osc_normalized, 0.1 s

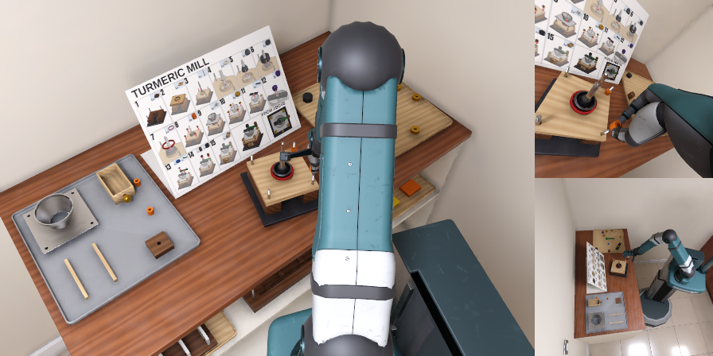R -97 -505 142, 1 0 -100, -34 -94 -1, 3, tips 15 34 124, 16 59 125, 7 45 63. Base. Camera 205 178 1029, -16 -60 -78, -96 28 -1

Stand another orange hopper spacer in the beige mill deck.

[-0.001, -0.001, -0.029, -0.002, 0.002, -0.008, 0.99, 0.000, -0.010, 0.003, -0.003, 0.012, 0.006, 0.000, -0.003, 0.010, 0.000, 0.000, 0.000]
